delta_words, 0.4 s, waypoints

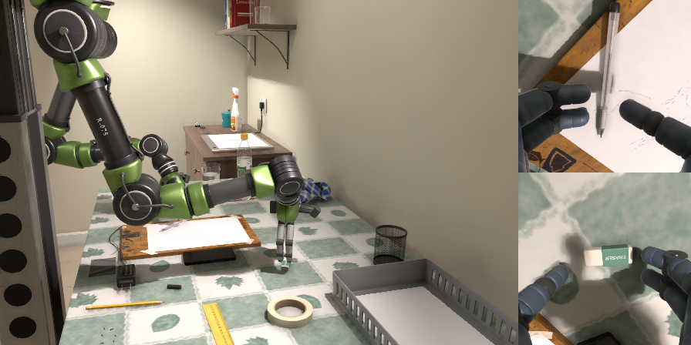R 76 505 1085, 0 100 0, -18 0 -98, 67, tips 0 -43 146, 12 42 147, -12 42 147. L -271 512 1332, -1 100 1, 84 1 -54, 24, tips 0 21 130, 12 -20 130, -12 -20 130. Camera 552, 0 26 97, 100 0 0

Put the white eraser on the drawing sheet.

R down 29 near 3 tipaway 0 open 1t500500500i500500500m500500500 L left 2 down 27 near 2 tipnear 1 close 1t500500501i500500501m500500501
